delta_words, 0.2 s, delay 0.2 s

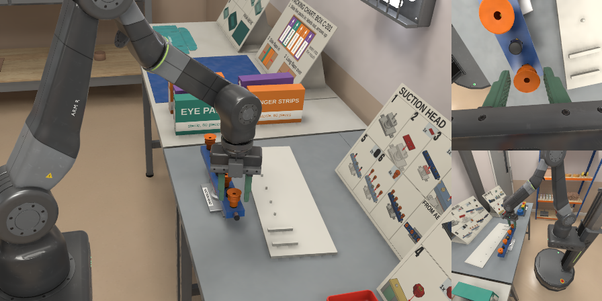R 46 706 970, 0 100 0, 100 0 -4, 46. Base. Camera 809, 2 52 85, 100 -4 0

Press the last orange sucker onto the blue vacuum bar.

R up 3 tipaway 0 close 1 B500500500
